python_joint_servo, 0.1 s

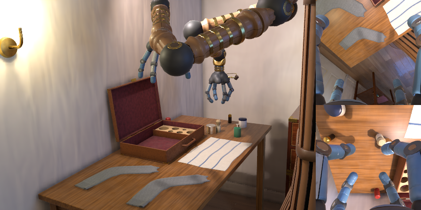R joints -28 82 120 123 114 71 42, 456 -445 979, 0 0 -100, 80 60 0, 81, tips 0 -50 179, 50 0 179, 0 50 179, -50 0 179. L joints 58 70 -73 129 84 -115 157, 530 255 1251, 0 0 -100, 0 -100 0, 195, tips 0 110 179, 110 0 179, 0 -110 179, -110 0 179. Torso joints 523. Base. Camera -35 1590 1484, 40 -88 -25, -92 -40 -5
right.servo_j([-0.495, 1.429, 2.089, 2.140, 1.996, 1.231, 0.734])
right.gripper.move(0.081)
right.move_thumb(0.000, -0.050, 0.179)
right.move_index(0.050, 0.000, 0.179)
right.move_middle(0.000, 0.050, 0.179)
right.move_ring(-0.050, 0.000, 0.179)
left.servo_j([1.014, 1.227, -1.269, 2.252, 1.474, -2.014, 2.735])
left.gripper.move(0.195)
left.move_thumb(0.000, 0.110, 0.179)
left.move_index(0.110, 0.000, 0.179)
left.move_middle(0.000, -0.110, 0.179)
left.move_ring(-0.110, 0.000, 0.179)
torso.move(0.523)
base.move(0.000, 0.000, 0.000)

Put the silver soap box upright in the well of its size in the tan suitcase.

right.servo_j([-0.513, 1.414, 2.104, 2.144, 2.045, 1.244, 0.645])
right.move_ring(-0.051, 0.000, 0.179)
